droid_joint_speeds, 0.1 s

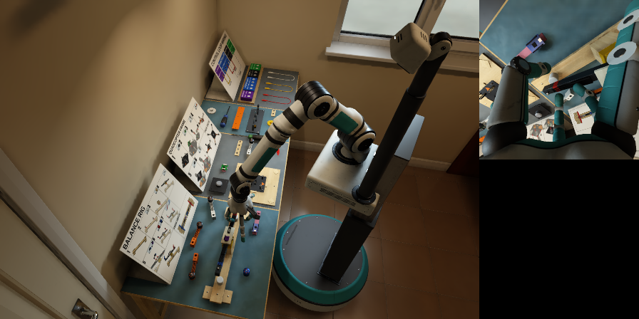R joints -54 38 108 0 34 34, 359 411 131, 0 0 -100, 94 34 0, 54, tips 0 -35 146, 113 -37 129, 21 28 146, -21 28 146, -113 -37 129. Torso joints 780. Base. Camera -18 1058 1378, 33 -56 -76, -86 -52 1

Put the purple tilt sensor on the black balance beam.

[0.00, 0.10, -0.03, 0.00, -0.07, 0.00, 0.66, 0.000, 0.000, 0.000, 0.000, 0.000, 0.000, 0.000, 0.000, 0.000, 0.000, 0.000, 0.000, 0.000, 0.000, 0.000, 0.000, 0.000, 0.000, 0.00]
